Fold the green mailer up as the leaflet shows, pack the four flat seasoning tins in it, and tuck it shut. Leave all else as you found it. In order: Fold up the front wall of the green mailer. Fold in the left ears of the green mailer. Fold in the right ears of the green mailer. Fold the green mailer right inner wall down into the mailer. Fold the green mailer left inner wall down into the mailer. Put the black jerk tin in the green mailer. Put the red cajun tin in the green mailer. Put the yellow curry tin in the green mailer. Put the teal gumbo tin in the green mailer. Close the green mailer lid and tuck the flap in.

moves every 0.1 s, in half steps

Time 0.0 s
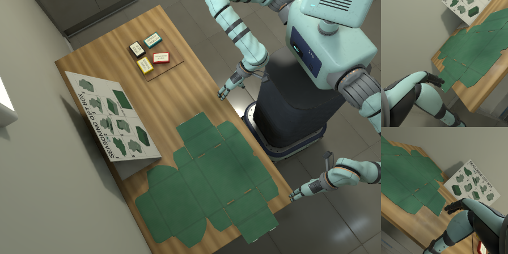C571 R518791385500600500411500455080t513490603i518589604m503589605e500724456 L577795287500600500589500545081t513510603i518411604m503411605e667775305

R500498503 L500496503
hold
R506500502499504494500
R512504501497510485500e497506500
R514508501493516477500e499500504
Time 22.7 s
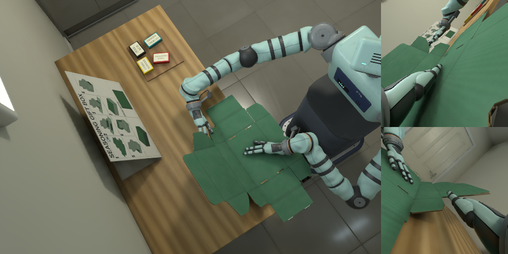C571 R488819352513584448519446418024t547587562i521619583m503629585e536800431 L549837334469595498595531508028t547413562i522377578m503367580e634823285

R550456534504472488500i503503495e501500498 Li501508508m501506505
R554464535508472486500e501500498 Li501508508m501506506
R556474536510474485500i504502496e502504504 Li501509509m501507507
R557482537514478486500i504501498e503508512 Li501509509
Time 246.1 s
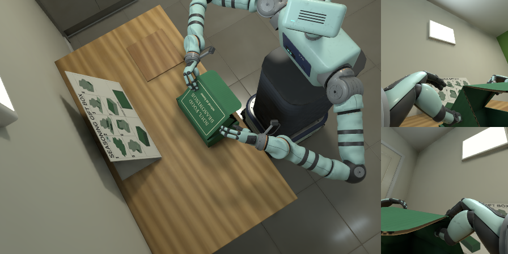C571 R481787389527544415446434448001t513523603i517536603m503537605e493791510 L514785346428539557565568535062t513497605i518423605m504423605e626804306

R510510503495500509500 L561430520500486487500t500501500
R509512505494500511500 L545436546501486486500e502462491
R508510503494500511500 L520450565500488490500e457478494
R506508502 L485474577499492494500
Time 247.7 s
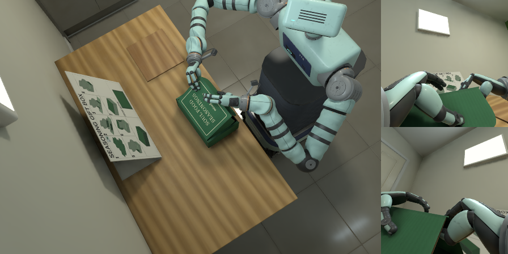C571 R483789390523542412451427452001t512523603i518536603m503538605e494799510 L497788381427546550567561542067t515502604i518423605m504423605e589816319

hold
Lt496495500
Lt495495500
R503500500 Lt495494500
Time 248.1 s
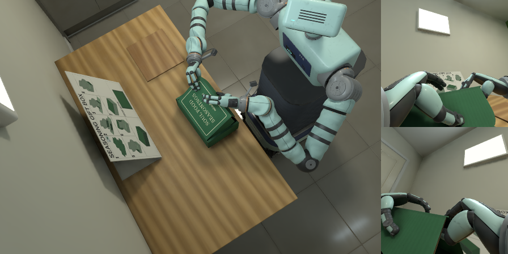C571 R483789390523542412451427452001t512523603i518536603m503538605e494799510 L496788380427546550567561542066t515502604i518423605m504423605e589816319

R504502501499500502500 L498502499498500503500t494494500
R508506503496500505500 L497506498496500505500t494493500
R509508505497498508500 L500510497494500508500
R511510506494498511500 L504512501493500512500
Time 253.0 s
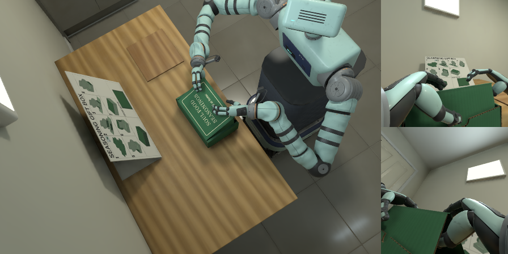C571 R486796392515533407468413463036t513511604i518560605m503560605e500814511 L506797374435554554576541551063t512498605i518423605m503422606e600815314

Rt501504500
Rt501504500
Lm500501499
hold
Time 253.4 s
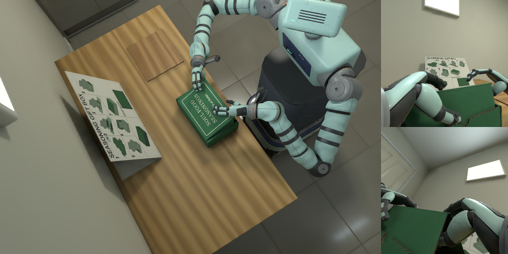C571 R486796392515533407468413463034t513513605i518560605m503560605e500814511 L506797374435554554576541551063t512498605i518423605m503422605e600815314

hold
hold
hold
hold
Rt500502500
Lm500501501
hold
hold
Lm500502500
Rt499502500
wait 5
Lm499501500
Rt500501499
hold
hold
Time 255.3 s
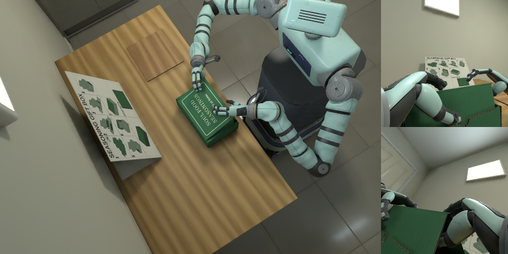C571 R486796392515533407468413463034t512513604i518560605m503560605e500814511 L506797374435554554576541551063t512498605i518423605m503422605e600815314

hold
hold
Lm500502499
hold
Rt500502500
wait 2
Rt500502501
R498498506 Lm500501501
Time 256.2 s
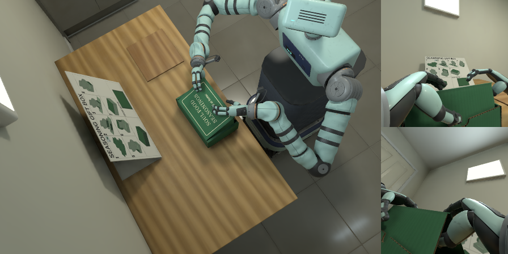C571 R486796392515533407468413463034t512513604i518560605m503560605e500814511 L506797374435554554576541551063t512498605i518423605m503423605e600815314

R494502518
R489502527
R484500533t501501500 Lm500502500
R480498538
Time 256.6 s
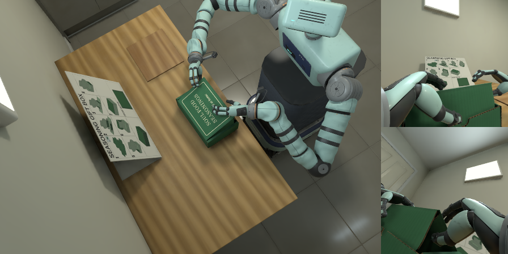C571 R482797398515533407468413463033t513514605i518560605m503560605e501810516 L506797374435554554576541551063t512498605i518423605m504422605e600815314

R477496543
R470490550t500501500
R464480558t500502499
R462464561t500503499 L505502504501500498500m499502500
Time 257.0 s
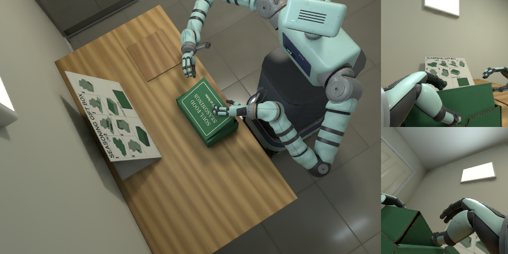C571 R475794410515533407468413463032t513515605i518560605m503560605e503801525 L506797374435554554576541551063t512498605i518423605m504423605e600815314

R458446563t500504500 L506512505502500497500
R456432562 L508520506504502495500
R456424559 L508520506505502494500
R467438545 L508520503505500494500
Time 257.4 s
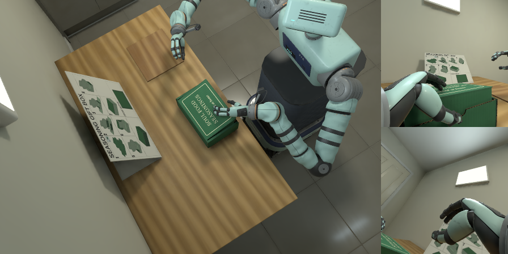C571 R465779424515534407468413463029t513518605i518560605m503560605e506784531 L508801375438554556578536551063t512498605i518423605m503422605e601817315

R487468520 L506520505505500494500
R499492504 L506520505502500494500
L506520502502500494500
L504516501504500495500m500504500
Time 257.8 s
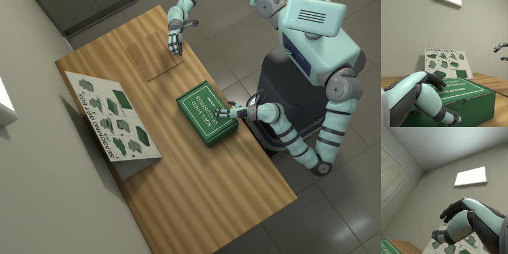C571 R464778425515533407468413463028t513519605i518560605m503560605e506781532 L508806376440556557579532552063t512498605i518423605m503422605e602819316

L504514501
L504512501
L502512501
L500510500m497507501
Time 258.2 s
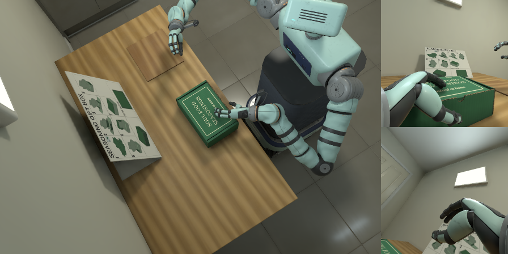C571 R464778425515533407468413463028t513519605i518560605m503560605e506781532 L509808376439555557579532552065t512498605i518423605m507419605e604821316

Lm497508501
Lm495510501
hold
Lm494511501
L499498502t500507500i500493500m495505501
L500480503t500512499i500491500m494498502
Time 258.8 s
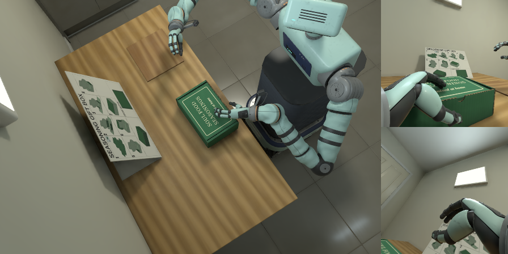C571 R464778425515533407468413463028t513519605i518560605m503560605e506781532 L509808376439555557579533552065t512498605i518423605m506419605e604821316

L508464493i500492500m493496502
L520452475i500494499m497492500e514450470
L532452456m501493498
R507494501 L543456439m503495498
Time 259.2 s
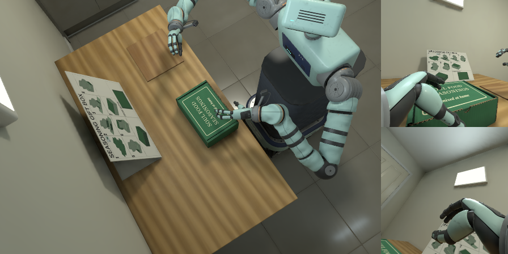C571 R464778425515533407468413463028t513519605i518560605m503560605e506781532 L512799371440556557579531552081t512510603i518412604m500413606e607812311

L549460429m503497499
L547464425
L544464425
L543464427
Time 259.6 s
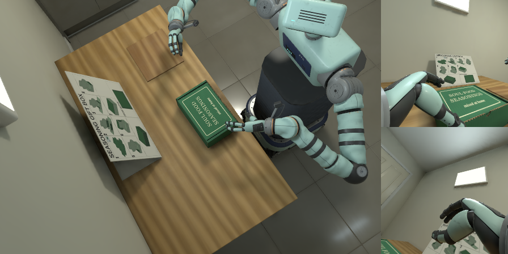C571 R464778425515533407468413463028t513519605i518560605m503560605e506781532 L522791355440556558579531552081t512510603i518411604m503410605e628796305

L533470445
L517484475
hold
hold
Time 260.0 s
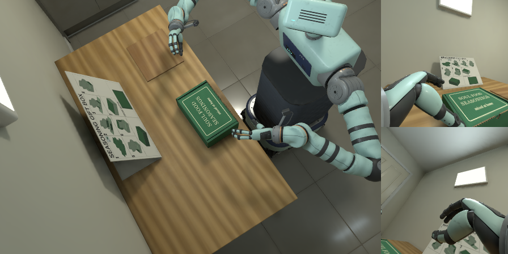C571 R464778425515533407468413463028t513519605i518560605m503560605e506781532 L526787347440556558579531552081t512510603i518411604m503410605e637787305

hold
hold
hold
hold
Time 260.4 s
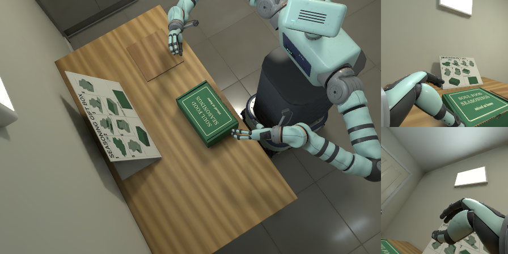C571 R464778425515533407468413463028t513519605i518560605m503560605e506781532 L526788347440556558579531552081t512510603i518411604m503410605e637787305

hold
hold
hold
hold
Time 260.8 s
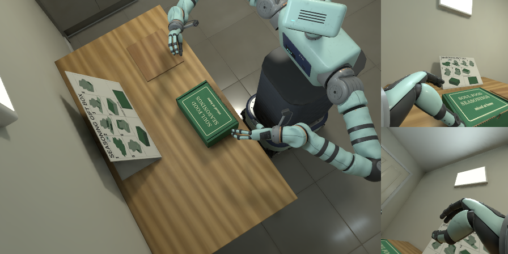C571 R464778425515533407468413463028t513519605i518560605m503560605e506781532 L526788347440556558579531552081t512510603i518411604m503410605e637787305

hold
hold
hold
hold
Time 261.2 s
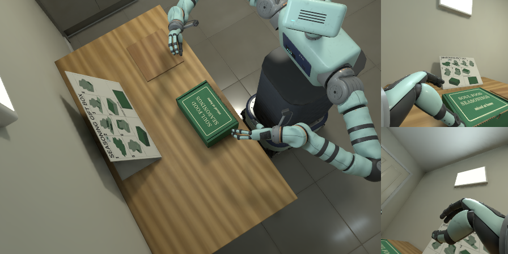C571 R464778425515533407468413463028t513519605i518560605m503560605e506781532 L526788347440556558579531552081t512510603i518411604m503410605e637787305

done
